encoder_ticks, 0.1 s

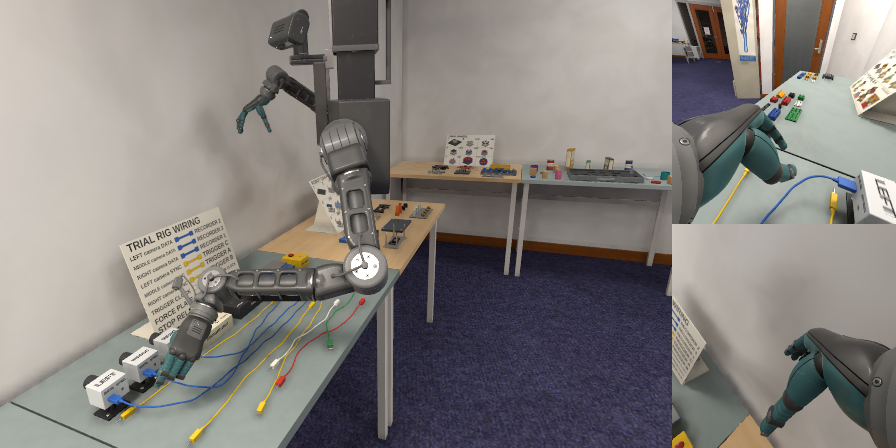R joints 111 89 -73 130 -89 91 -140, 399 -352 552, 0 0 -100, 100 0 0, 96, tips 15 -12 123, 21 106 124, 4 106 125, -13 107 122. L joints -17 37 5 105 -15 -76 131, 439 580 120, 57 21 -79, 27 -96 -6, 15, tips 15 -25 124, 15 -68 126, 7 -43 74, -10 -40 66. Torso joints 495. Base. Camera 24 1303 681, 4 -95 -30, -100 -3 -4
3307,3062,1222,3523,1030,3083,461,96,15,-12,123,21,106,124,4,106,125,-13,107,122,1854,2472,2109,3245,1872,1184,3534,15,15,-25,124,15,-68,126,7,-43,74,-10,-40,66,495,0,0,2048

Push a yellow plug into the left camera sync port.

3307,3062,1222,3523,1030,3083,461,96,15,-12,123,21,106,124,4,106,125,-13,107,122,1858,2429,2112,3260,1823,1092,3585,16,15,-25,125,15,-69,126,6,-44,73,-10,-40,66,495,0,0,2048
